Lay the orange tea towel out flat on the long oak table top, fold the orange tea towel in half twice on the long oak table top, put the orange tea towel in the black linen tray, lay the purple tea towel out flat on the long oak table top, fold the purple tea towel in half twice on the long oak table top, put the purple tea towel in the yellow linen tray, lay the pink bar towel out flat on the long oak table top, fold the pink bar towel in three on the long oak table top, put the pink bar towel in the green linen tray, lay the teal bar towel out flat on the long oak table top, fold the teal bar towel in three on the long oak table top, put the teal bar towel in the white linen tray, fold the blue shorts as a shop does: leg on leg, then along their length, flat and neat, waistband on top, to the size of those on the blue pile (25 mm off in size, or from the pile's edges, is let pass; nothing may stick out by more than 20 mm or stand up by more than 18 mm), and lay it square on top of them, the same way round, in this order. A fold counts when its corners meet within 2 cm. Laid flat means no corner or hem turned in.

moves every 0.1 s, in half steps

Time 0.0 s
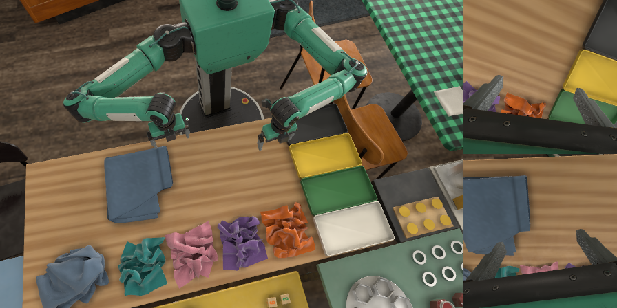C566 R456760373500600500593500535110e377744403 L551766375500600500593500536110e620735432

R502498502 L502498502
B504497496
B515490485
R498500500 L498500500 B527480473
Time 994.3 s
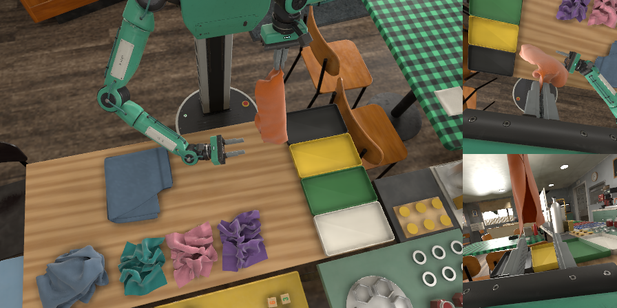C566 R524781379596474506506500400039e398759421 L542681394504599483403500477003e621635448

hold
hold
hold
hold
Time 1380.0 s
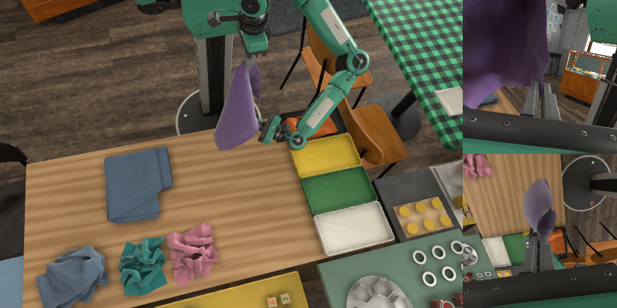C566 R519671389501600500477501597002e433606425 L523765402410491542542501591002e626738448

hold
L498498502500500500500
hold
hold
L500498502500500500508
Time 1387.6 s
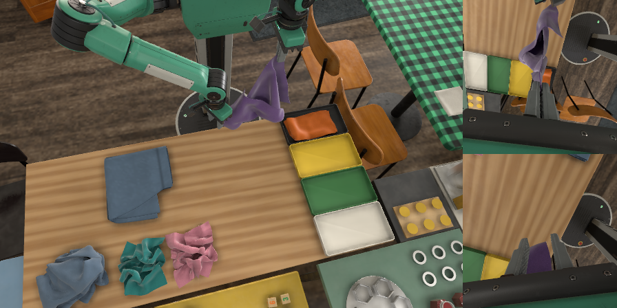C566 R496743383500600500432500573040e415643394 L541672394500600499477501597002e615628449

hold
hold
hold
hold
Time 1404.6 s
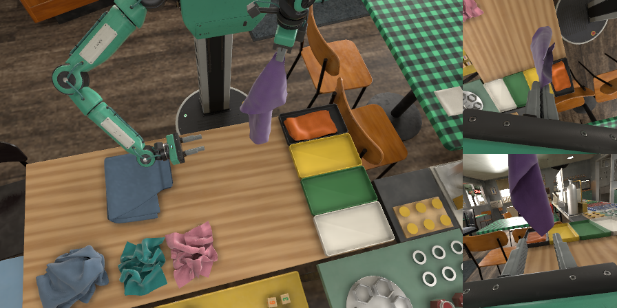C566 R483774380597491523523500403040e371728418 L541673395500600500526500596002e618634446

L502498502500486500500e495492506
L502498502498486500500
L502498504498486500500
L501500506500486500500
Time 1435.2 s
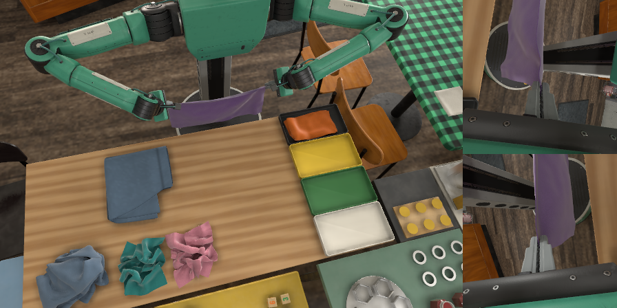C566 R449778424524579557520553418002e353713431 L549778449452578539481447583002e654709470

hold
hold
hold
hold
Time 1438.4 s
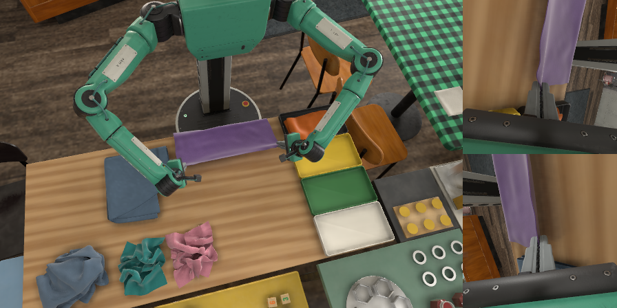C566 R462810369513576563519561423002e394722391 L563809394459576550482440578002e633727438

R510514457502500502500 L510516457502500500500
R510514457502500502500 L510516459502500500500
R510514463 L510514461502500500500
R509510467502500500500 L508510465502500500500
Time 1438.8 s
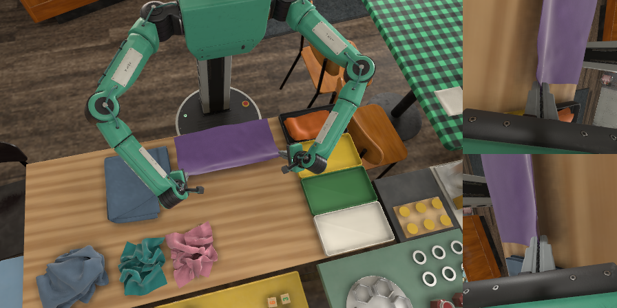C566 R464813360513575564518562424002e403725386 L566812384459575552482438576002e627730432

R507510471 L507510469
R509512471502500500500 L507512469502500500500
R509510469 L509512467
R509510469502500502500 L507510469502500500500
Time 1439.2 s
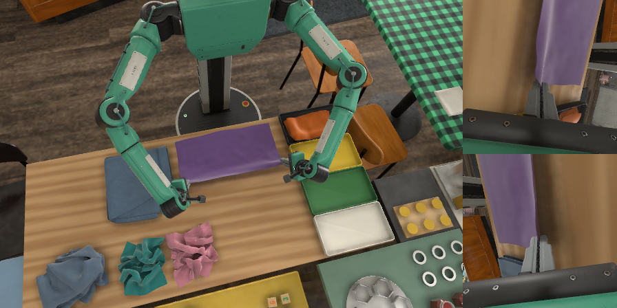C566 R466816352513574566518564425002e411729384 L567815377459574553483437575002e621734428

R509510471 L507508471
R509512473502500500500 L507508471502500500500
R507510473 L507508475
R506508477 L504510480
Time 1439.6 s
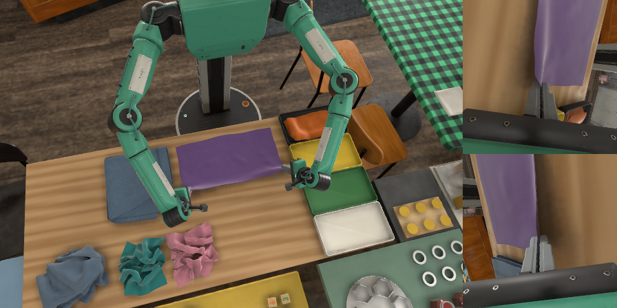C566 R468819346513573567518565426002e419734382 L568817370458573554483435574002e614737424

R504508480 L506508482
R504506482 L506508480
R504508480 L506510478
R504510482 L506510482
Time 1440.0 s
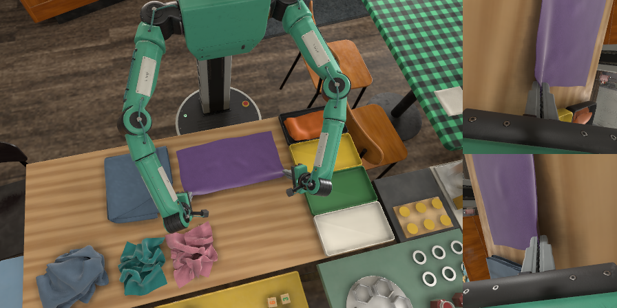C566 R469821341513573567518565426002e426738382 L570820366458573554483435574002e607741421

R503506490 L503506490
hold
hold
hold
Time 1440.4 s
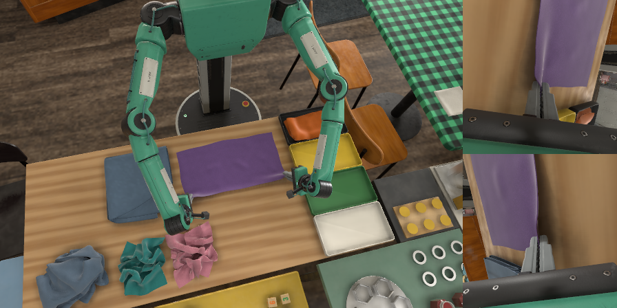C566 R469821340512573567518564426002e429740382 L570821365458573554483436575002e605742420

hold
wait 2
L500496504
hold
hold
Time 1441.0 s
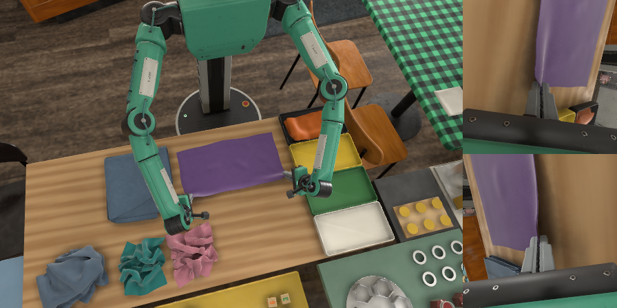C566 R469821340512573567518564426002e429740382 L570820365458573554483436575002e605742420

hold
R500496504500500502514 L500498504500500500515
R500496504500500502512 L500498504500500500512
hold
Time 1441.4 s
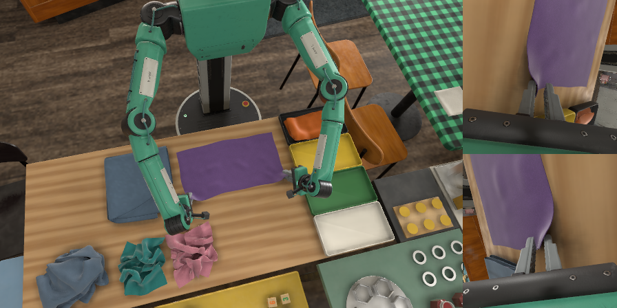C566 R469821340512574567517565426014e429740381 L570820365458573554483436574014e605742420

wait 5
R499498506
hold
R500496504
hold
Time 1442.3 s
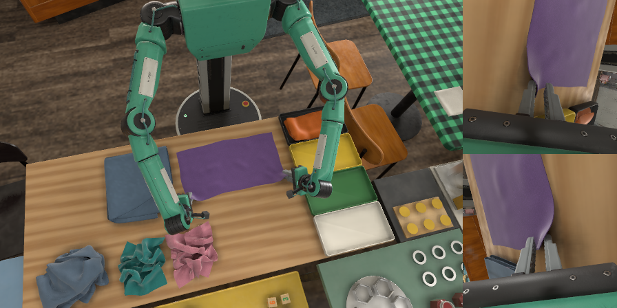C566 R469821340512574567517565426014e429740381 L570820365458573554483435574014e605742420

hold
hold
R500498496 L502498496
R503496488 L503498488
R506496484 L504498482
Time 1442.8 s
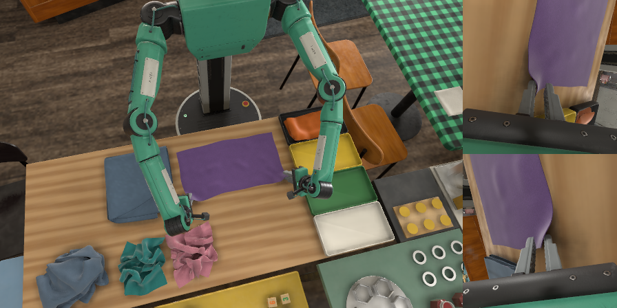C566 R469821339512573567517565426014e432741381 L570820363458573554483436574014e603743419

R506496484 L504498484
R504496484 L504496484
R503494486498500500500 L503494486498500498500
R506488482490500497500 L504486480490500497500
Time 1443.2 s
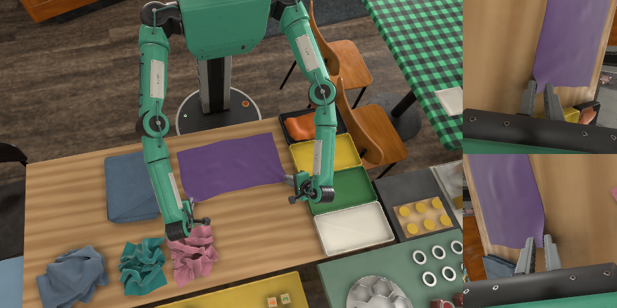C566 R470821334512574567517564426014e442745382 L571820358459574554482436575014e595745417

R508478479480500494500 L507478475480500496500
R508472477477500494500 L511474473477500494500
R508472479476500496500 L508474477477500494500
R502470496478500496500 L504470496478500494500
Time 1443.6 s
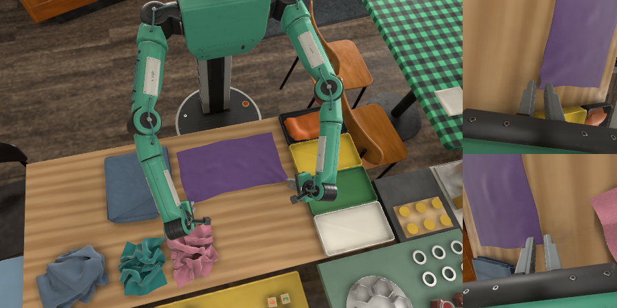C566 R472817328515582555520552417014e434737381 L573816352462582542481449583014e601738417

R494464518478500496500e415434502 L498466522478500496500e580442528
R493460533477500494500e407430509 L494460538476500496500
R492458539477500494500 L492456541476500496500
R490456541477500494500 L492458539476500496500
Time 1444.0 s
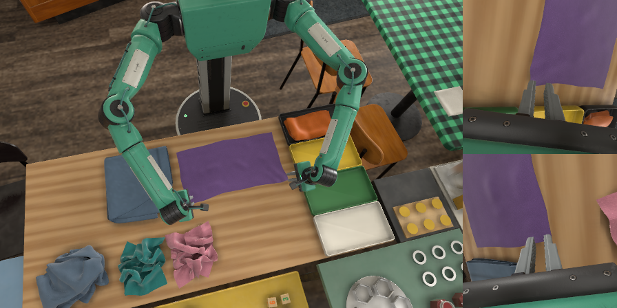C566 R471809333518590540522536409014e413722383 L572808358465590527479464591014e619724426

R490456541477500494500 L490460541477498494500
R490456541475500491500 L490458541475498493500
R492454539475500491500 L490456541474500495500
R495464530482500494500 L493466531482500498500
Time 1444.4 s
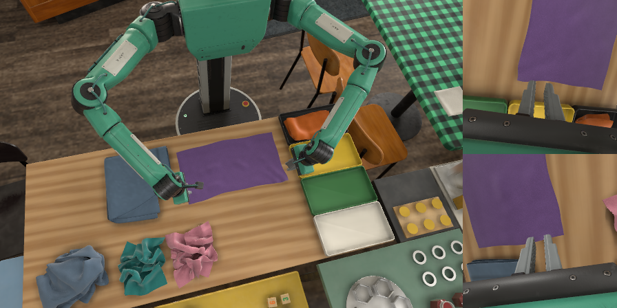C566 R469800342523595522523517404014e395711390 L570800366469595510477483596014e631713436

R499484514 L498484516
R500498502 L502498502500500500500
hold
hold
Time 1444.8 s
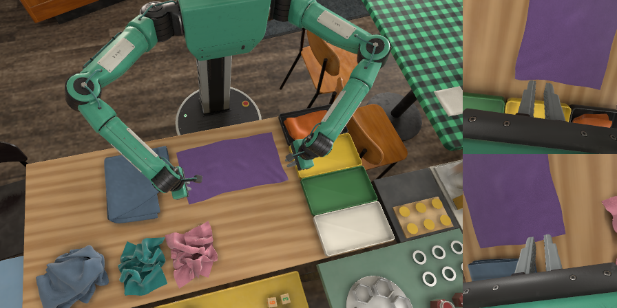C566 R469798343523595520523514404014e393710392 L569798368470595507477486596014e633712438

hold
hold
L500496504
R498498502
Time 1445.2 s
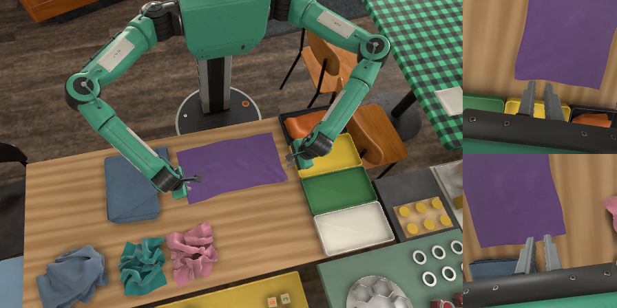C566 R469798343524595520523514404014e393710392 L569798368470595507477486596014e633712438

hold
hold
R503498508498504500536 L498498500498502500536
R513498531496516502500e495486506 L485500490496514500500
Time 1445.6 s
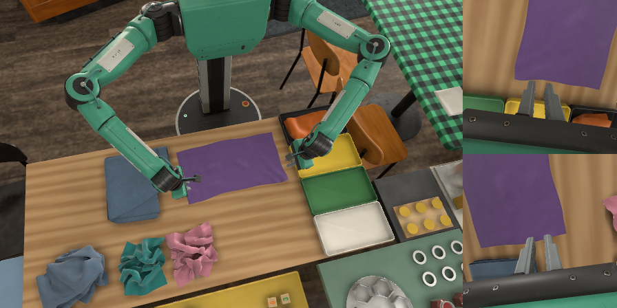C566 R468798344524595519522514404024e392709392 L569798368470595507478486597024e633711438

R523496556496528502500e487476511 L470500479494528499500e465510466
R528498567494534501500e481482514 L464500474494534499500e458510460
R526500567494534501500e479498512 L462498474494536499500e456510461
R528502567494534501500e485500511 L462500476494536501500
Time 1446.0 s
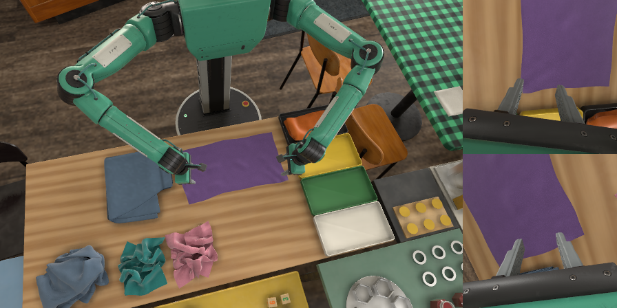C566 R474798356526596509500510400050e387706396 L562798363472595510500490600050e626713431

R530498567494534501500e489500507 L462498474492534501500
R529494569494534501500e491504505 L464498474492534499500
R527492569494536501500e500498500 L467494473492534499500
R525496569496536502500e506500497 L464496474494534501500
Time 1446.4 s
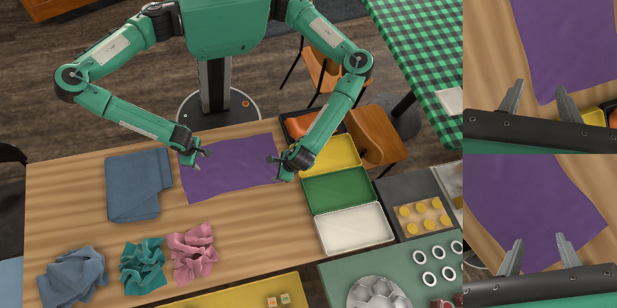C566 R480798370525597498474505404050e385705397 L554798356474596512526495596050e617716424

R526498567496536502500e509514493 L464498474494534501500
R528500567494536501500e515518487 L465500472492536499500
R528500565494536501500 L465496472492536499500
R529504553496534502500 L463500488496534500500
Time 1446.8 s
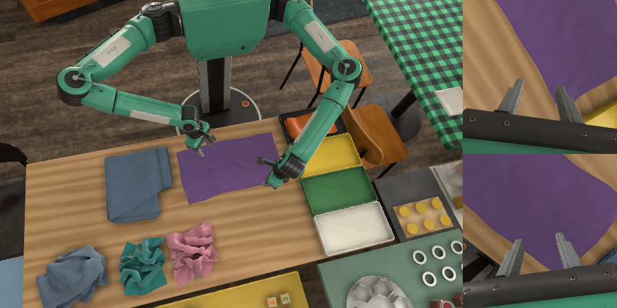C566 R485798384522597487450500413050e388707395 L546797350477596514551500586050e607718419

R530508537500534500500 L460506502498532500500
R533510529500534500500 L459506508498532500500
R533510527500534500500 L459506510500534500500
R531508529500534500500 L461506508500534500500
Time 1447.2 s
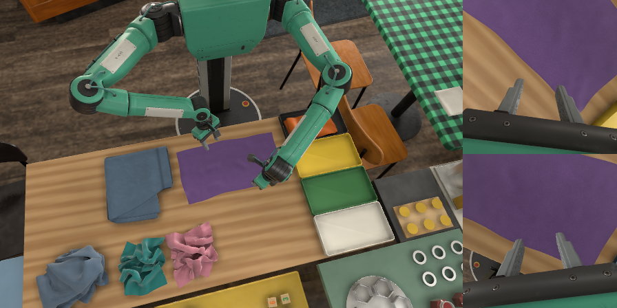C566 R492800391518597482430500429050e397710389 L537799351481597518570500571050e599720415

R531506529500534500500e553514475 L461506508500534500500
R531508529500534500500e557514475 L461508508500534500500
R531508527500534500500e556518477 L461508506498534500500
R529510529500534500500e556520479 L461508506498534500500
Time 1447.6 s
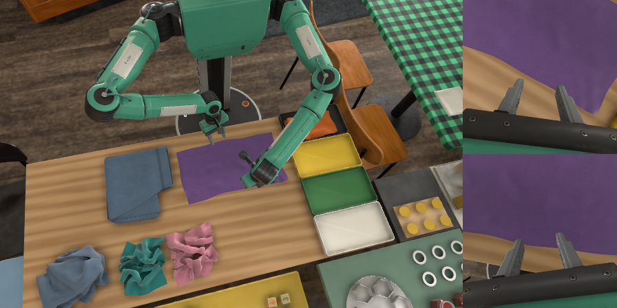C566 R499802396513597478414500449050e409714384 L529801352487597522586500551050e590722412

R531510529500534500500 L461508506500532500500
R533508531500534500500 L461508508500532500500
R531506527500530500500 L463506508500532500500
R520504518500518500500 L477502508500520500500
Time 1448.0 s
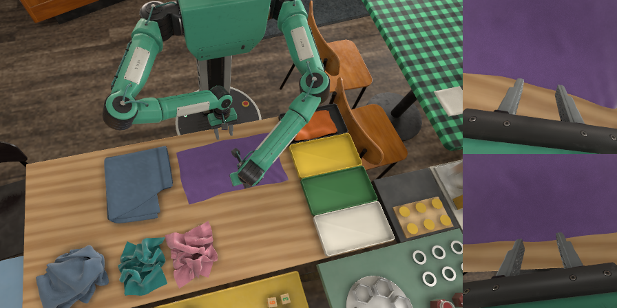C566 R505804402507597476404500471050e422719381 L520803353493597525596500528050e581725410

L491500505
R502498504500502500500
R500498502
hold
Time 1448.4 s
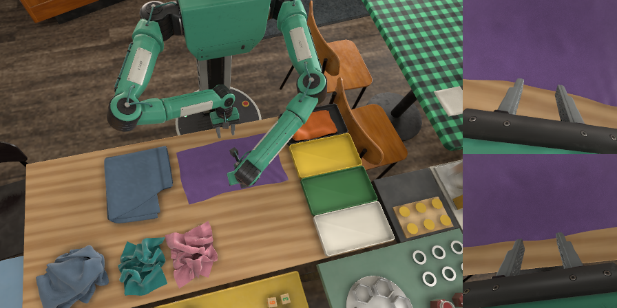C566 R506804403507597476403500474050e423720380 L519803353493597525597500526050e579725410

hold
hold
R502500500 L502498502
R502502500 L504500500
hold
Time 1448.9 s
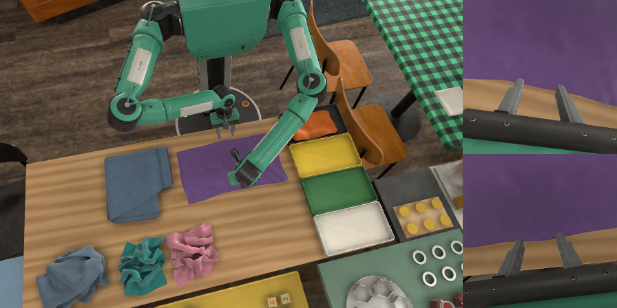C566 R506805403507597476403500474050e423720380 L519804353493597525597500526050e579725410

hold
hold
R502520502 L500518502
R502542504e510526499 L502538502
